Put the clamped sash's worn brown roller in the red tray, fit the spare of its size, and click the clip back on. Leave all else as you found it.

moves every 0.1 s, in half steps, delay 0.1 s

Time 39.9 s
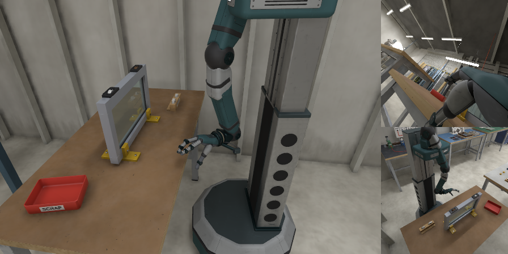C532 R495646429436554446451417474096t515488623i521606624m504606625e521556453

hold
B496500500
B485500500
B470500500
B457500500
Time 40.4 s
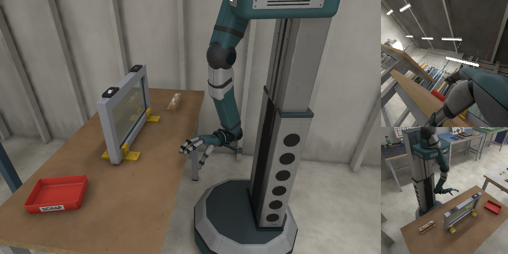C532 R499647428436554446451417474096t515488623i521606624m504606625e524556453

B447500500
B442500500
B441500500
B444500500
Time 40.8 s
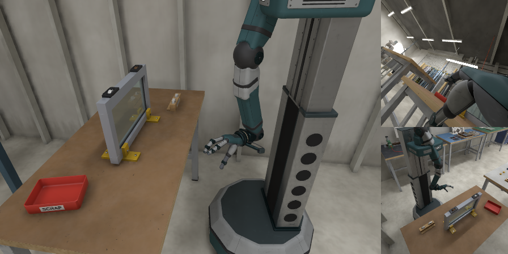C532 R519646428436554446451417474096t515488623i521606624m504606625e545556453

B451500500
B462500500
B476500500
hold
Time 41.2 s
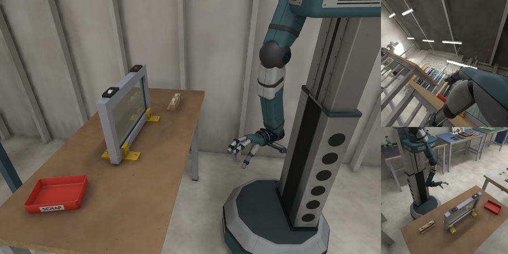C532 R542646428436554446452416474096t515488623i521606624m504606625e566556453

hold
B500500500
R496500498502500499500
R496498498
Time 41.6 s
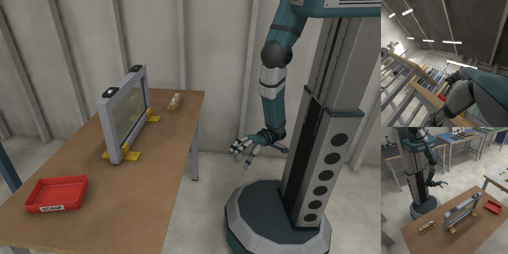C532 R542646428436554446451417474096t515488623i521606624m504606625e568556453

R493498497502500499500
R493500497500500497500
hold
hold
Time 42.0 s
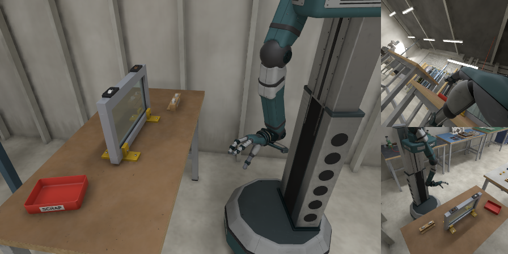C532 R541646427437556446450418474096t515488623i521606624m504606625e567555452

hold
hold
R495508496503500498500
R491516491506500495500
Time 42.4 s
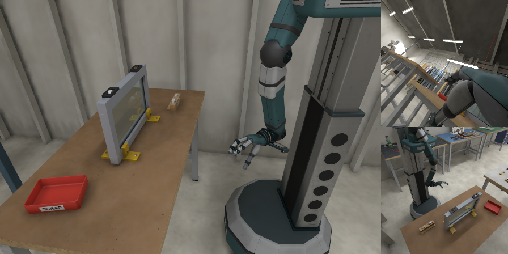C532 R541646427437556446450418474096t515488623i521606624m504606625e567555452

R488528487509498491500
R485538483512498489500
R482548478517496485500
R480554475517496483500
